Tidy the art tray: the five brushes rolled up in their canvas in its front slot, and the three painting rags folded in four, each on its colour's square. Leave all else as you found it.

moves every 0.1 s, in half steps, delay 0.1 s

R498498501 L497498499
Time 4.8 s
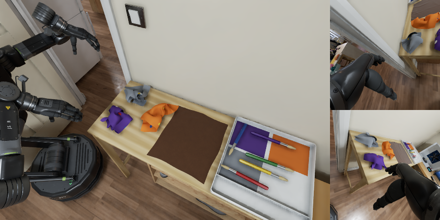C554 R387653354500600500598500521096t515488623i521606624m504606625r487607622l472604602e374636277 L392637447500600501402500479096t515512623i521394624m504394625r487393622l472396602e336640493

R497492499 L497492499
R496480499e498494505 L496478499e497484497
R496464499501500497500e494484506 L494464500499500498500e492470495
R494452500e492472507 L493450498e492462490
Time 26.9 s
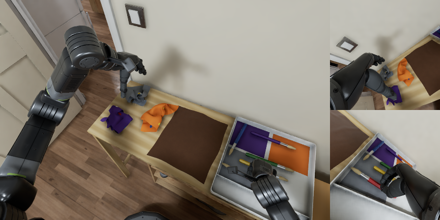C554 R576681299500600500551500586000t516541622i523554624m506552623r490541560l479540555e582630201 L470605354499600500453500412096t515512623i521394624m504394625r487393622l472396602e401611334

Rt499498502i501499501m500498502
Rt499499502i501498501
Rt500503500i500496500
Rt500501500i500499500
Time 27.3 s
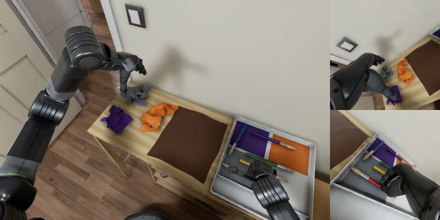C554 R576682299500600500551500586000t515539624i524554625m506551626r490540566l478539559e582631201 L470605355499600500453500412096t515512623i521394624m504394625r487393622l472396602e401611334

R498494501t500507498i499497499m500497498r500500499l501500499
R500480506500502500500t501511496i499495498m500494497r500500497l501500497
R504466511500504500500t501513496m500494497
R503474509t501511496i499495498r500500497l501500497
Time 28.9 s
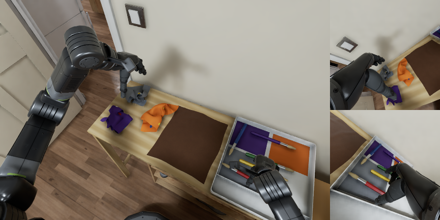C554 R576677301500600500553500585061t515496625i518602625m506542577r490541564l479539556e582630203 L470605355499600500453500412096t515512623i521394624m504394625r487393622l472396602e401611334

Rr500500501l500500502
hold
Rl500500502
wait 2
Rt500506502i500498501
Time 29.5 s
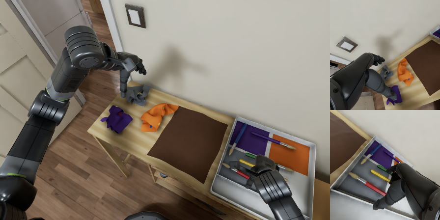C554 R576677301500600500553500585072t515488623i516606624m507544574r490540566l478539560e582630203 L470605355499600500453500412096t515512623i521394624m504394625r487393622l472396602e401611334

R499502498t499513502i499493502
R497508499t500515500i500489501
R497510499t500512497i500488501
R497510499t500509492i500488495
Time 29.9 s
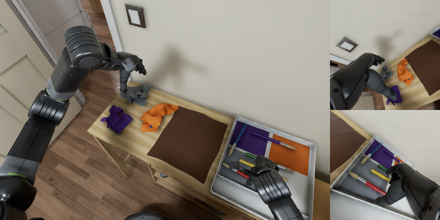C554 R576678301500600500553500585053t515502624i515596626m507544574r490540566l478539560e582630203 L470605354499600500453500412096t515512623i521394624m504394625r487393622l472396602e401611334

R497508499t501511485i500488488
R497508499t501510486i501487483
R498510501t501511490i501490487
R498510501t501511495i501490493
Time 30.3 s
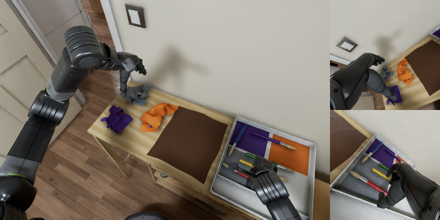C554 R576681301500600500553500585031t516515609i516579611m507544574r490540566l478539560e582631203 L470605355499600500453500412096t515512623i521394624m504394625r487393622l472396602e401611334

R497510499t501508498i501490498
R499508498t500503499i500495500
R499508498i501496500
R499508498i500498500
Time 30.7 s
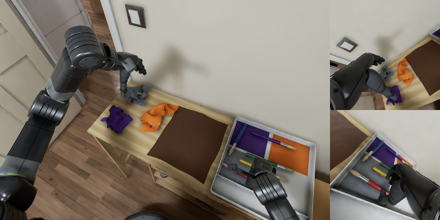C554 R576683301500600500553500585018t517523606i517569608m507544574r490540566l478539560e581632203 L470605355499600500453500412096t515512623i521394624m504394625r487393622l472396602e401611334

R497510499t500501500
R498510501t500499500
R498510501t500503499i500497499m500500499r500500499l501500499
R499508498t501503500i500500501m499500500r499500500l501500500
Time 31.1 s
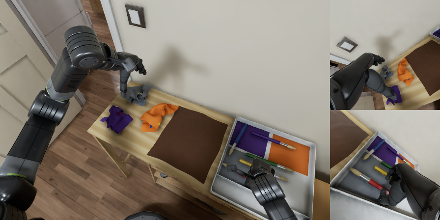C554 R576686301500600500553500585017t517523606i517567607m507544574r490540566l478539560e581633203 L470605355499600500453500412096t515512623i521394624m504394625r487393622l472396602e401611334

R499508496t500502500i500498500m500500499l500500499
R499510498t501501501i500501501m500500501r500500501l500500501
R497510499i500501500l500501500
R497508499l501500500
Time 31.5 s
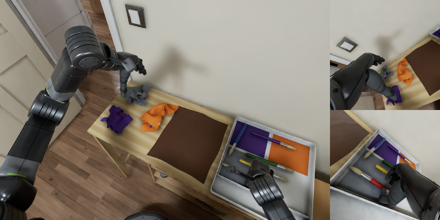C554 R576688301500600500553500585014t517526606i517566608m506544574r490540566l479539560e581634203 L470605354499600500453500412096t515512623i521394624m504394625r487393622l472396602e401611334

R499508498
hold
hold
hold
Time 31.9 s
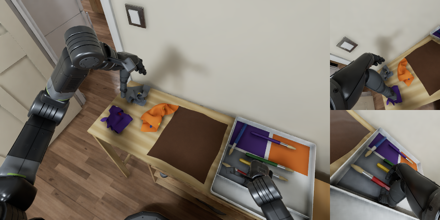C554 R576690301500600500553500585014t518526607i517567608m506544575r490540566l479539560e580635203 L470605355499600500453500412096t515512623i521394624m504394625r487393622l472396602e401611334

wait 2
R497500499
hold
R497502499
hold
R500500500
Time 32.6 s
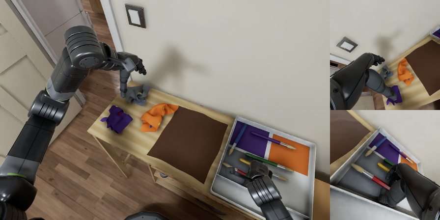C554 R576691301500600500553500585014t518526607i517567608m506544575r490540566l479539560e580635203 L470605355499600500453500412096t515512623i521394624m504394625r487393622l472396602e401611334

R500500500
hold
R497498499
hold
hold
Rt500505500i501495500
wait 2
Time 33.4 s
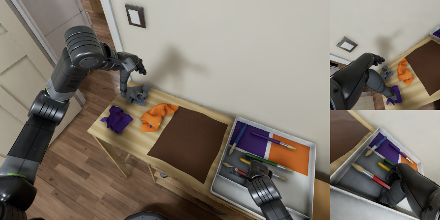C554 R576691301500600500553500585013t518527607i518567608m506544575r490540566l479539560e580635203 L470605355499600500453500412096t515512623i521394624m504394625r487393622l472396602e401611334

Rt500502500i500495500
Ri500495500
R497500499t500502499i500495500
Rt500499499i500499500
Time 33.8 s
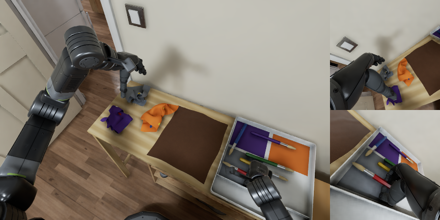C554 R576691301500600500553500585006t518531607i518560608m506544575r490540566l479539560e580635203 L470605355499600500453500412096t515512623i521394624m504394625r487393622l472396602e401611334

R499502498t500501499i500498499m500500498r500500499l500500499
Rt500503498m500500497r500500497l500500497
Rt500504499i500497499m500500497
Rt500504499m500500497r500500497
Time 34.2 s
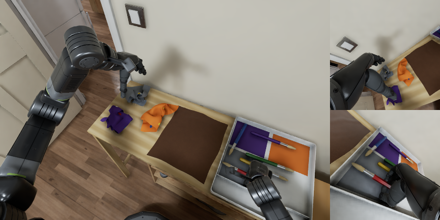C554 R577691301500600500553499585005t518532606i518559607m506544573r490540565l479539559e580635203 L469605355499600500453500412096t515512623i521394624m504394625r487393622l472396602e401611334

Ri500496499m500500497r500500497l501500498
Rm500500497r500500497l501501498
Rm500500497r500500497l500501498
Rm500500497r500500497l500500498
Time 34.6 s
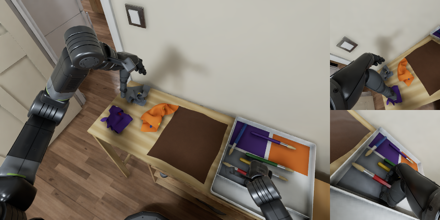C554 R576691301500600500553499585003t518533606i518559607m507544569r490540561l479539556e580635203 L469605355499600500453500412096t515512623i521394624m504394625r487393622l472396602e401611334

hold
R497500497i501496499m500500497r500501498l500501498
hold
R499500498
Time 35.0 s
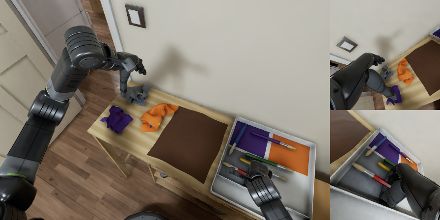C554 R576691301500600500553499585003t518533606i518559608m507544565r491540558l479540553e580635203 L470605355499600500453500412096t515512623i521394624m504394625r487393622l472396602e401611334

Rm500501499r499502499
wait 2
R499494498
R499486498
R499482498
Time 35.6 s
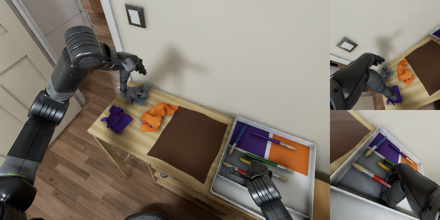C554 R576691301500600500553500585004t518533606i519559608m507545564r490542557l479541552e580635203 L470605355499600500453500412096t515512623i521394624m504394625r487393622l472396602e401611334

R499480498
R497480499
R498480501
R498480501
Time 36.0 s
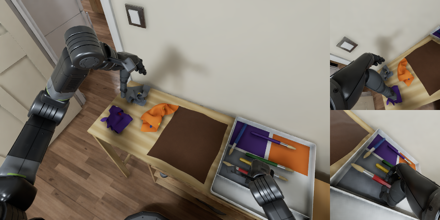C554 R577687301500600500553500585004t518533607i519559608m507545564r490542557l479541552e581634203 L470605354499600500453500412096t515512623i521394624m504394625r487393622l472396602e401611334

R497480499
R497482499
R497482499
R497480499
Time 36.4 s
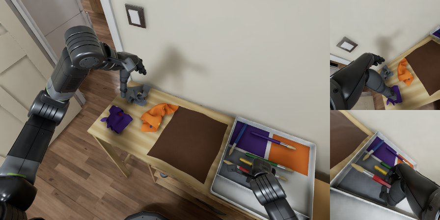C554 R576684301500600500553500585004t518533607i519559608m507545564r490542557l479541552e581633203 L470605355499600500453500412096t515512623i521394624m504394625r487393622l472396602e401611334

R497480499
R497482499
R497484499
hold
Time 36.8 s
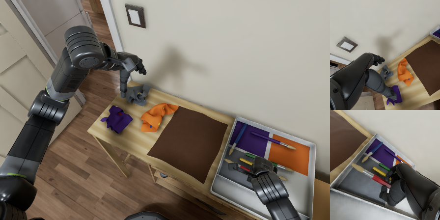C554 R576680301500600500553500585004t518533606i519559608m507545564r490542557l479541552e582632203 L470605355499600500453500412096t515512623i521394624m504394625r487393622l472396602e401611334

hold
hold
hold
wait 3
R486492507
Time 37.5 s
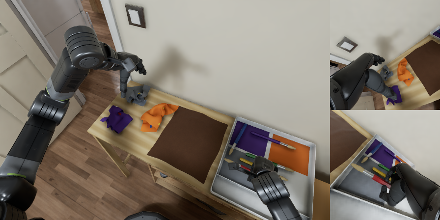C554 R576679301500600500553500585004t518533607i519559608m507545564r490542557l479541552e582631203 L470605355499600500453500412096t515512623i521394624m504394625r487393622l472396602e401611334

R473488518
R457484528500498500500
R448482534500496500500
R445486535
